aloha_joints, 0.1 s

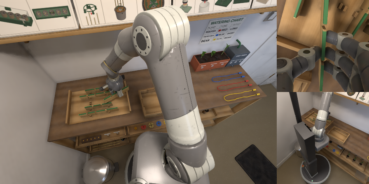R joints -32 34 11 111 -22 37 2, 456 349 145, 5 5 -100, 77 64 7, 0, tips 0 -13 175, 30 10 178, 0 10 178, -30 10 178. Torso joints 891. Base. Head 5 58. Camera 9 162 885, 53 5 -85, 9 -100 0
[-0.557, 0.595, 0.200, 1.934, -0.378, 0.648, 0.035, 0.00, 0.000, -0.013, 0.175, 0.030, 0.010, 0.178, 0.000, 0.010, 0.178, -0.030, 0.010, 0.178, 0.891, 0.000, 0.000, 0.000, 0.088, 1.012]

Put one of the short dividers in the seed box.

[-0.454, 0.567, 0.244, 1.996, -0.388, 0.616, -0.122, 0.00, 0.000, 0.007, 0.166, 0.030, -0.002, 0.173, 0.000, -0.001, 0.174, -0.030, -0.001, 0.174, 0.891, 0.000, 0.000, 0.000, 0.090, 1.012]
